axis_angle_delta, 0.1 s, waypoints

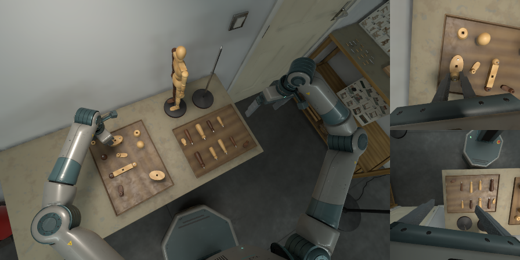R 618 -322 322, 0 0 -100, 0 100 0, 128. L 741 356 82, 0 0 -100, -88 -48 1, 29. Base. Camera 384 168 1028, 29 -23 -93, -31 -94 14

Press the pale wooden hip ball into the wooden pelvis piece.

right position: 0.0 0.0 0.0
left position: 0.0 0.0 0.0; rotation: 0.47 0.19 -0.86 0.1; gripper: 0.0
base: 0.0 0.0 0.0
